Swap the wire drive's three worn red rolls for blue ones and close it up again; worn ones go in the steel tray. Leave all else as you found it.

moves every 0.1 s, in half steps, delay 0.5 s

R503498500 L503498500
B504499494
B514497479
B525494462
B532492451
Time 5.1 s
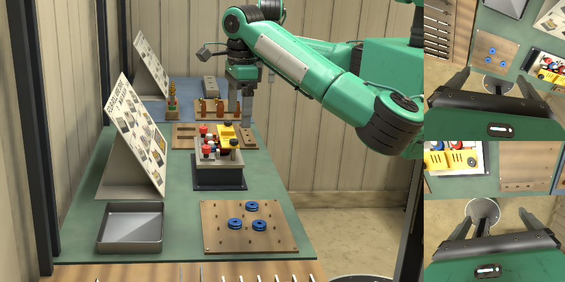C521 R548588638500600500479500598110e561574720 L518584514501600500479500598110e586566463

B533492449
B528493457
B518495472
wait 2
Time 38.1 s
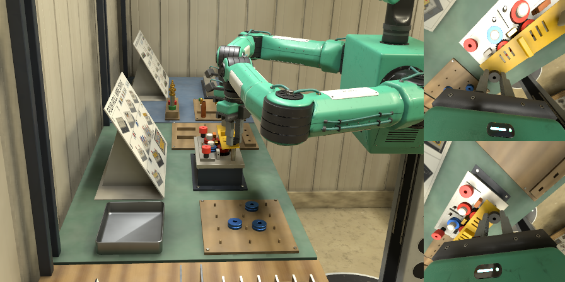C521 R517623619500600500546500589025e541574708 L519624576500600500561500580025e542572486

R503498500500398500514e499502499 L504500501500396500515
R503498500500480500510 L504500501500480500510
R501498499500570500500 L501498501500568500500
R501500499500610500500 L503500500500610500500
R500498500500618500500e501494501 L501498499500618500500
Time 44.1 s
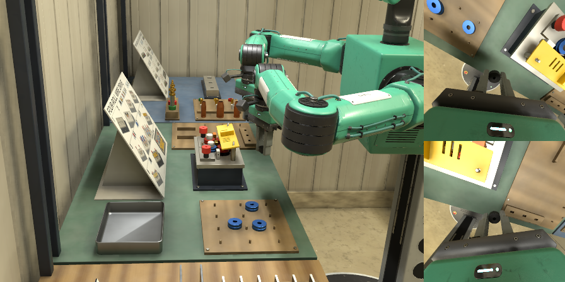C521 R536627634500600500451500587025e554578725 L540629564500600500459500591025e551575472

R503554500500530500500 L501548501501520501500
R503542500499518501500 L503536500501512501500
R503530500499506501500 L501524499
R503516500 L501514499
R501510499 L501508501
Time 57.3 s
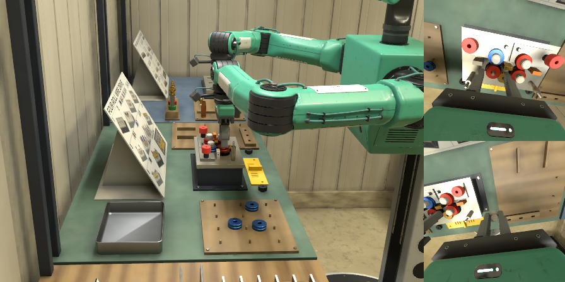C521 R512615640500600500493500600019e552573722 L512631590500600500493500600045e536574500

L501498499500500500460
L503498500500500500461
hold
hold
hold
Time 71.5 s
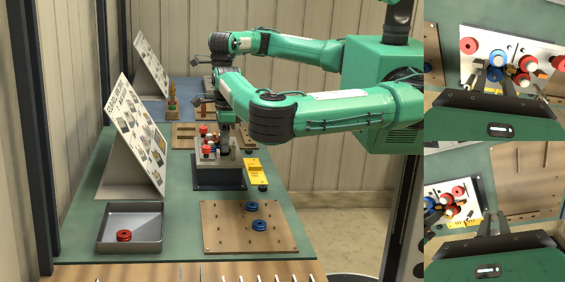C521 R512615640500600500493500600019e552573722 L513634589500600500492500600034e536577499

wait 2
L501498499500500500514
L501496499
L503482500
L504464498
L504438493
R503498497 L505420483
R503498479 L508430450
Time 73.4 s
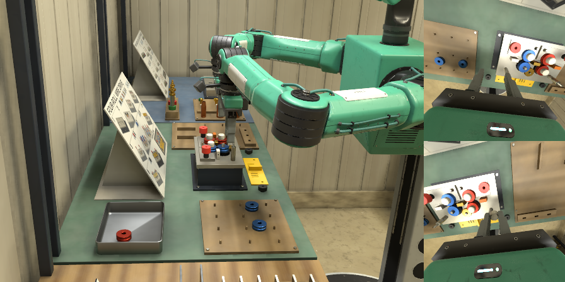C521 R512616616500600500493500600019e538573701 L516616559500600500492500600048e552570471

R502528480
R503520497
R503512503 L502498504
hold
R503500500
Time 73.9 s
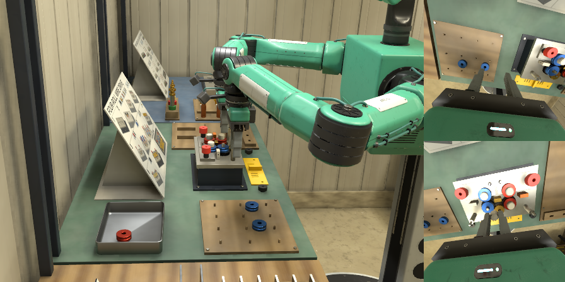C521 R513621591500600501493499600019e531575681 L518616539500600501492499600048e564571458

hold
hold
hold
hold
R502498504 L502498504
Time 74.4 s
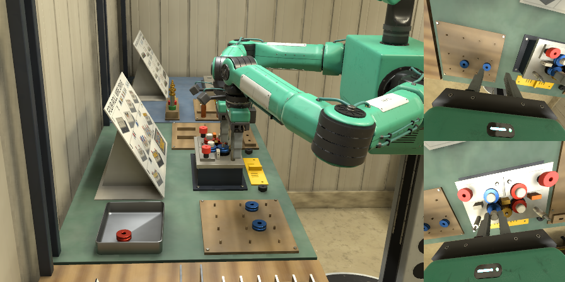C521 R513625589500600500493500600019e531577680 L519616539500600500492500600048e564571458

hold
hold
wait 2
R501500501
R501502501
R501506501
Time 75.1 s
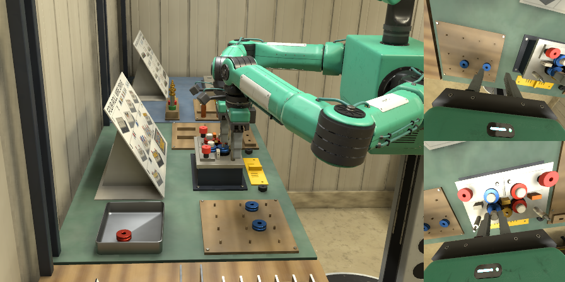C521 R513625589500600500493500600019e531577680 L518616539500600500492500600048e564571459

R501508501
R503508503
R503508503
R503508503
R501508501
R501510501
R503510503
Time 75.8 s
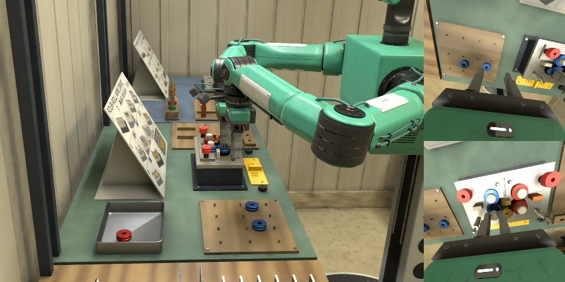C521 R513627589500600500493500600019e531578680 L518616539500600500492500600048e564571459

R503514503
R503518503 L500498503
R501498501500500500500 L501498501
hold
L501498501
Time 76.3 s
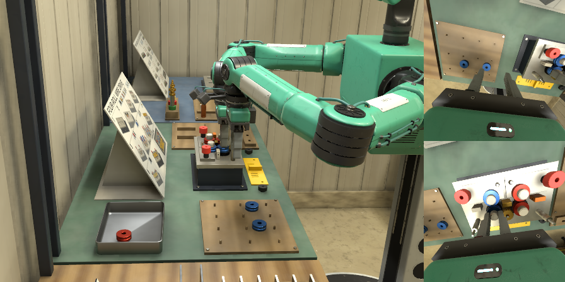C521 R513629589500600500493500600019e531579680 L519616539500600500492500600048e564571459

hold
hold
hold
R503496503
R503494503
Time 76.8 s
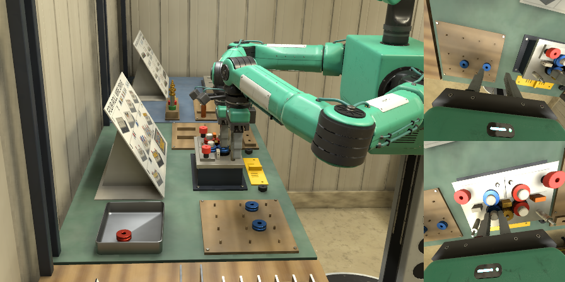C521 R513629589500600500493500600019e531579680 L518616539500600500492500600048e564571459

hold
hold
R503498503
hold
hold
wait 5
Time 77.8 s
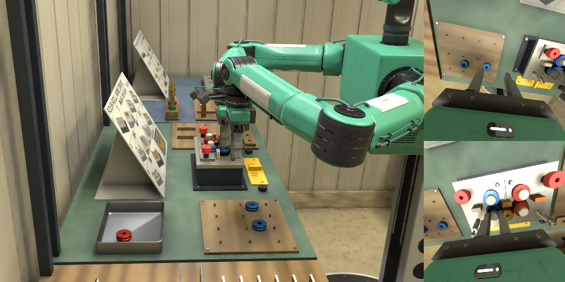C521 R513629589500600500493500600019e531579681 L518616539500600500492500600048e564571459

R503498503500500500515
R503498503500500500513
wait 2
R501494501
R501480501
R502464507
R500460527
R496468551
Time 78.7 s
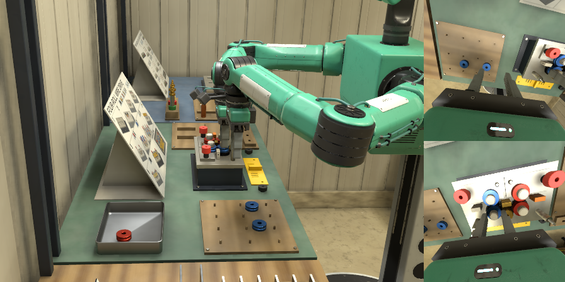C521 R513629590500600500493500600032e531579681 L518616539500600500492500600048e564571459

R495484567
R496500570
R498518550
R498530526
R500530508
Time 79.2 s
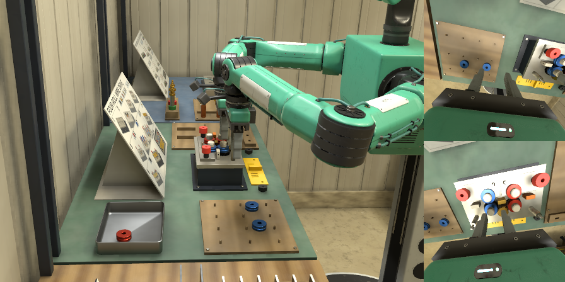C521 R513622595500600500493500600032e532575686 L518616539500600500492500600048e564571459

R503524503
R504516501
R501510501
hold
hold
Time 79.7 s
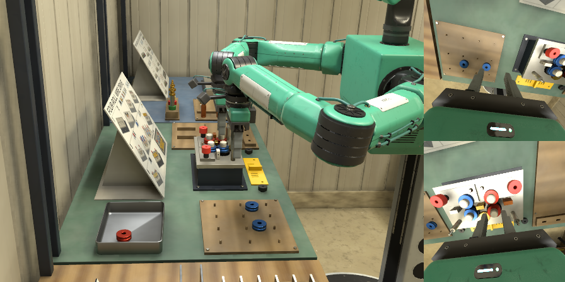C521 R512626606500600500493500600032e535578695 L518616539500600500492500600048e564571459

R503498500500498500468
hold
hold
R502498504
hold
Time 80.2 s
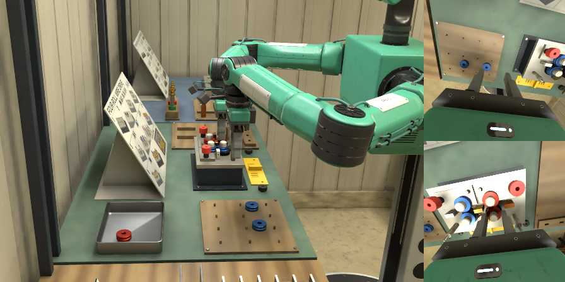C521 R512629606500600500493500600032e535580695 L518616539500600500492500600048e564571459

hold
R502480504 L501498520500500500503
R503460506 L497498541
R502442515 L495496567500500500495
R500436530 L493496587
R499448557 L491496598
R502470581 L490496602499500501505
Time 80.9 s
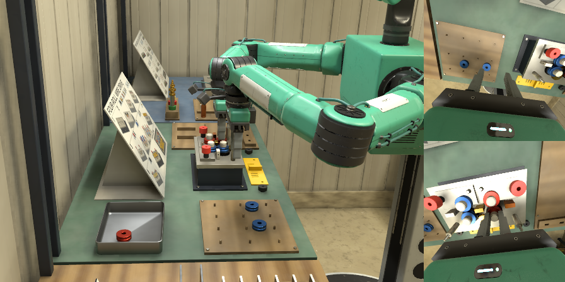C521 R512628605500600500492500600019e535579695 L518616540500600500492500600051e563571460

R501488596 L491496604e444488584
R500496600 L491496604
R501500602 L491496601
R500502600e554498572 L491498601
R499502598e555502567 L491500601
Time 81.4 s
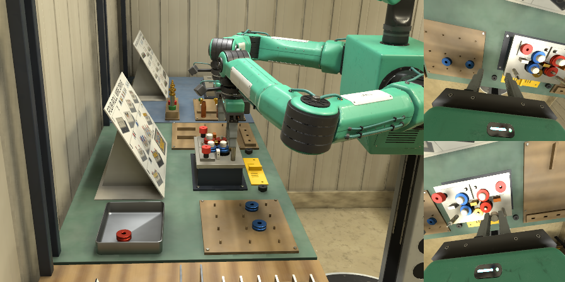C521 R511615617500600500492500600019e540573705 L516616563500600500492500600051e548571477

R501500591e550504555 L492508597
R501500569 L493532581
R500500547 L494554560
R501498520 L497560530503500500500
L500554506
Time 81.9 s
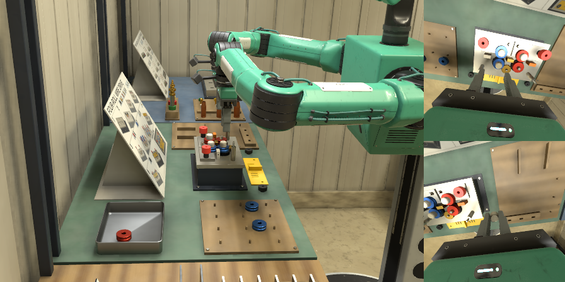C521 R511615644500600500492500600019e554574726 L513616592500600499492501600046e535568502

R503496497 L503542497
L504530496
R503498500 L503518500
L501510499
hold
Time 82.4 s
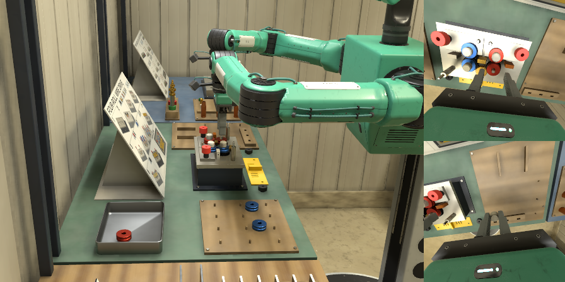C521 R511616656500600500492500600019e561574732 L511629606500600500492500600046e532575515

hold
L503498497500500500460
L501498499500500500460
L501498499500500500460
L501498501501500501490
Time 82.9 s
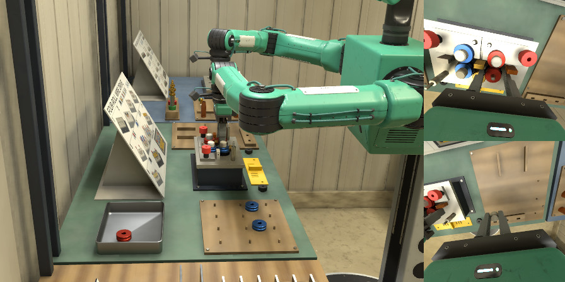C521 R511616656500600500492500600019e561574733 L511634606500600500492500600046e532578515

L501498501501500501490
L501498501500500500490
hold
hold
hold
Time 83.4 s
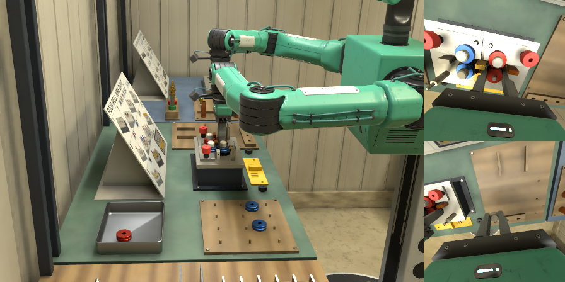C521 R511615656500600500492500600019e561574733 L511634605500600500492500600035e532578514

hold
hold
hold
R501498496
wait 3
L501478501
L501454499
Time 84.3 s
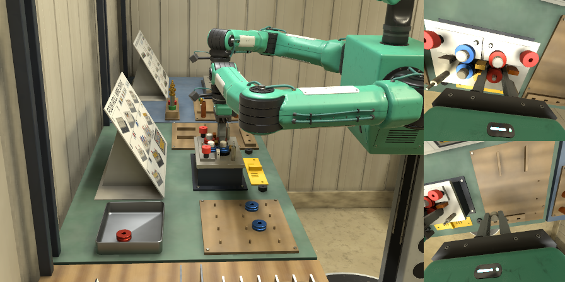C521 R511615656500600500492500600019e561574732 L511634605500600499492501600035e532578515

L498428493
L492414479
L478432444
L466462414500498500500
L458484401
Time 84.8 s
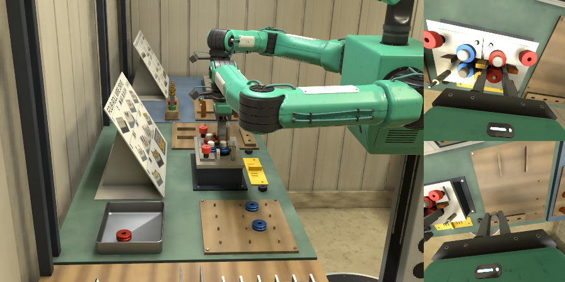C521 R510616656500600500492500600019e561574732 L511630605500600499492501600035e532575515

L456496397500498500500
L458502398
L458502401500498500500
L457504400500496500500
L457508400
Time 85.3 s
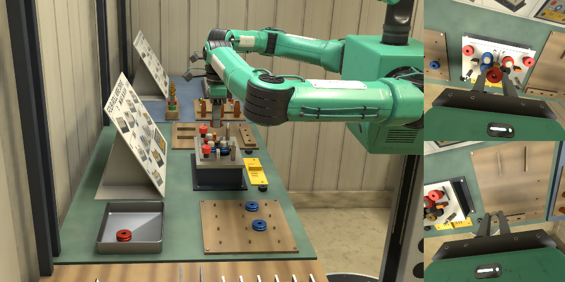C521 R511615655500600500492500600019e561574732 L504616589500600500492500600035e536569502

L457514400499498501500e525502455
L458520401499498501500
L458522404
L458524404500498500500
L458524404500496500500
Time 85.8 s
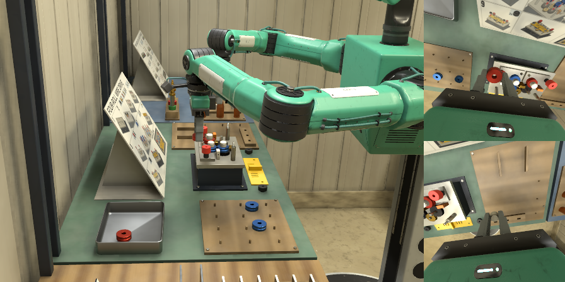C521 R511615655500600500492500600019e561574732 L491618561501600501489500599035e543571484

L460526402
L458524404499498501500
L458524404499498501500
L460528405499498501500
L458534407
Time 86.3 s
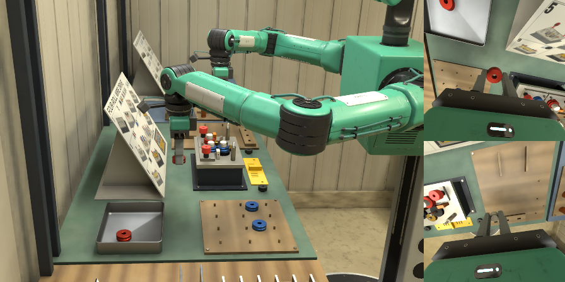C521 R511615655500600500492500600019e561575732 L479624535501600500487500599035e550574474

L463548416499498501500
L469564430
L481574458
L495574485
L501556499
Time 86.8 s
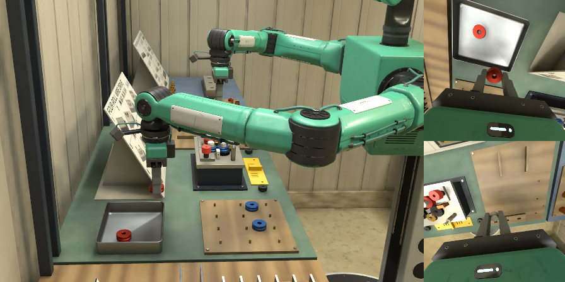C521 R511615655500600500492500600019e561575732 L467633508501600500486500599035e553578470

L503536503501500501500
R503498500 L503520503
L501512501
hold
hold
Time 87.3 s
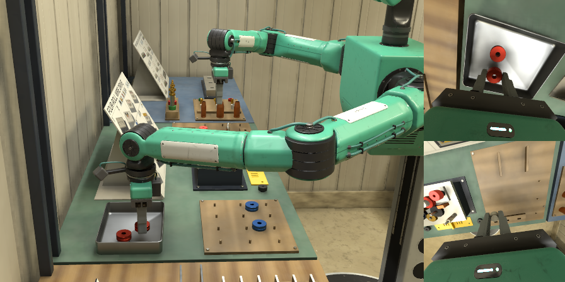C521 R511615655500600500492500600019e561575732 L463651498500600499485501599035e552586471

hold
L503498500
hold
hold
hold
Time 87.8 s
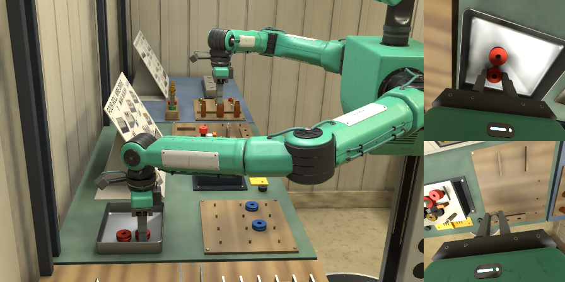C521 R511615655500600500492500600019e561575732 L463654498500600500485500599035e552587472

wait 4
L503498500500500500514
L503498500500500500511
hold
hold
L501494501
L501480501
L503462503
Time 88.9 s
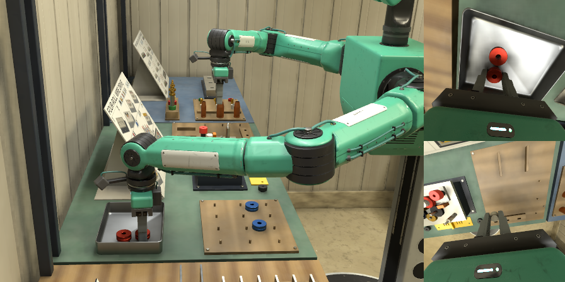C521 R511615655500600500492500600019e561575732 L463654498500600500485500599046e552587472

L509436505
L523424510
L552438526
L578464539500502500505
L591482546
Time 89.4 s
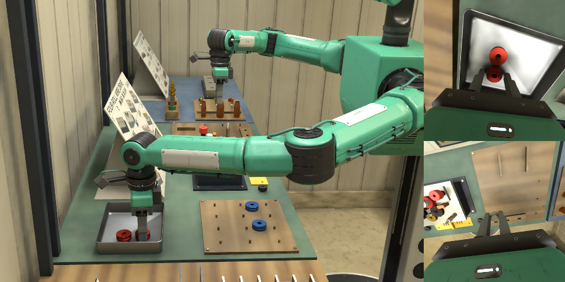C521 R511615655500600500492500600019e561575732 L463652498500600500485500599046e552586471

L594494549501504499500
L594502549501504499497
L594504549501504499500
L595502550500504497500
L595500550500504497500
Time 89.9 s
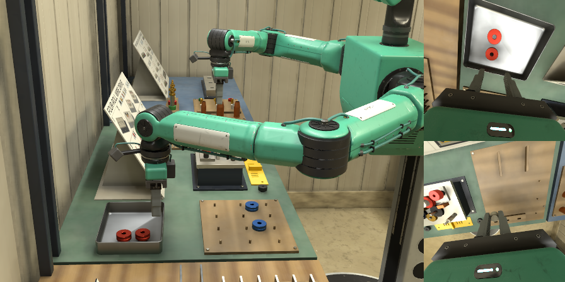C521 R511615655500600500492500600019e561575732 L475638504499600500486500599051e561580462

L595502550501504499500e521496484
L594504549501504499500
L594504549
L592508547501502499500
L579518541
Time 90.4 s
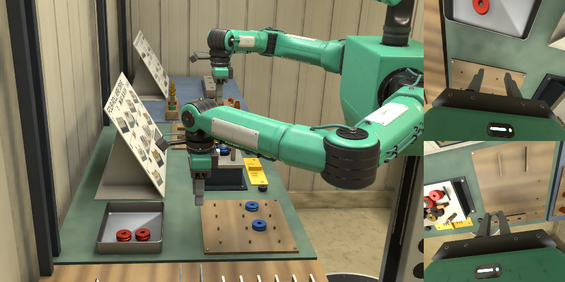C521 R511615655500600500492500600019e561575732 L500638518500600500489500599048e569581454

L562526533
L536528520
L514526508
L504520501
L503510500
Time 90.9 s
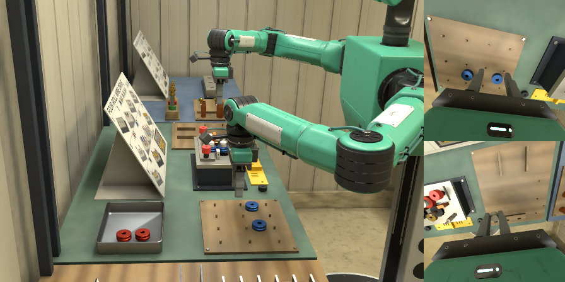C521 R511615655500600500492500600019e561575732 L525639531499600500492500600048e573582451

L503504500
hold
hold
hold
hold
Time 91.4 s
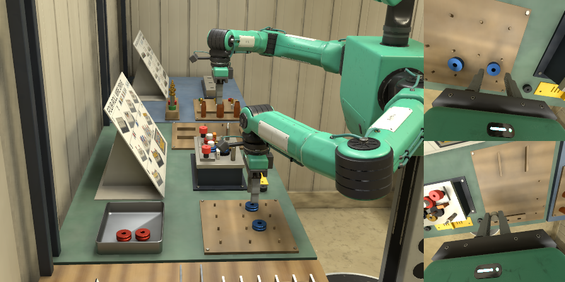C521 R511615655500600500492500600019e561575732 L531646534500600500492500600048e573585451

hold
L501498499
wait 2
L501500499
L501512499
L501524499
L501526499
L501522499
L501516499
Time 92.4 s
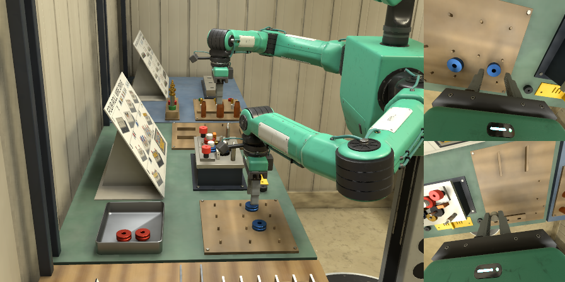C521 R511615655500600500492500600019e561575732 L531647534500600500492500600048e574585451

L503508500
L501502501
hold
hold
L503498500499502501460
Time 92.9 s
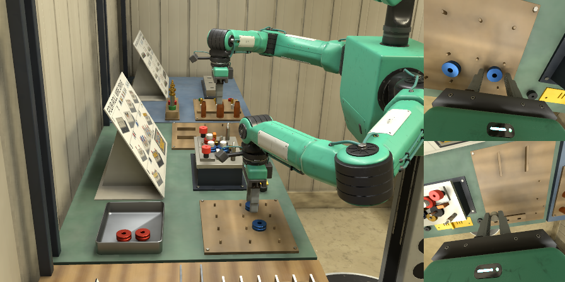C521 R511615655500600500492500600019e561575732 L531653533500600500492500600048e574588451

L503498500499502501460
L501498499500500500466
hold
hold
hold
L501478501
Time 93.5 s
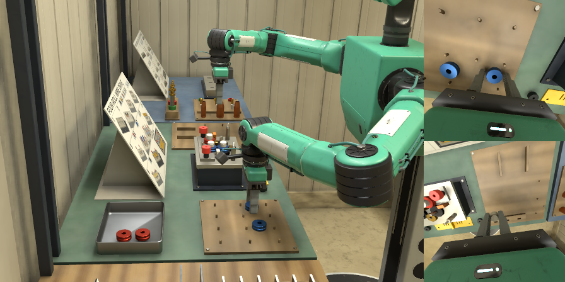C521 R511615655500600500492500600019e561575732 L531653534500600500493500600034e574588451

L501454501e496474499
L503426506
L501408514
L493404534
L487412556
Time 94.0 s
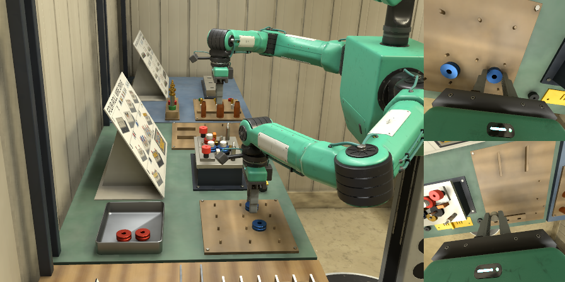C521 R511615655500600500492500600019e561575732 L531652533500600500493500600034e574587451

L480430577
L477446590
L475454597
L477462599e428476586
L477470601e433478593
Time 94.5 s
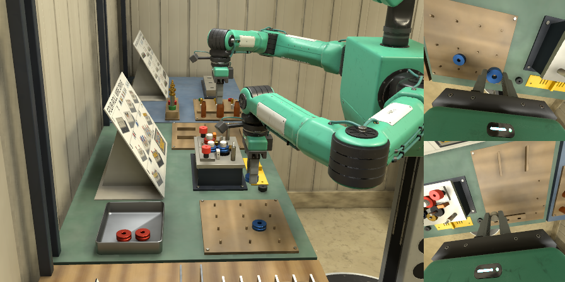C521 R511615655500600500492500600019e561575732 L529629541500600500493500600034e567578456

L474478604e439484596
L471488604
L471492604
L474496604
L475502600
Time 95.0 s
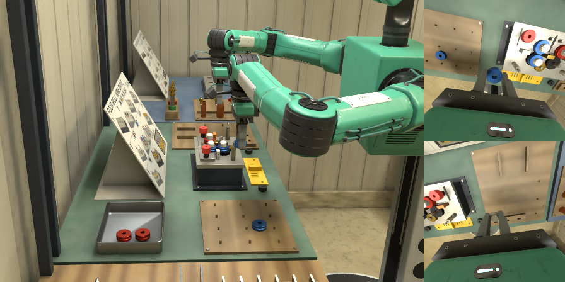C521 R511615655500600500492500600019e561575732 L522618567501600500493500600034e547572478

L478520586
L483540566
L490542534
L497534509
L501524496
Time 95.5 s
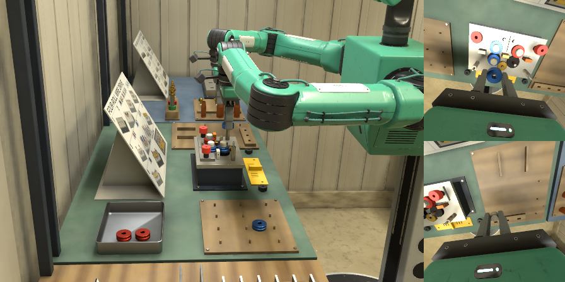C521 R511616655500600500492500600019e561575732 L514616596501600500492500600034e534570506

L501514496
L501506499
hold
hold
hold
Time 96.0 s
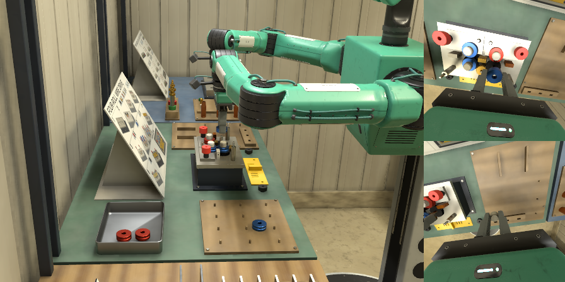C521 R511616655500600500492500600019e561575732 L511626605500600500493500600034e532575514

hold
hold
L503498497
L504496496
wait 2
L501498499
hold
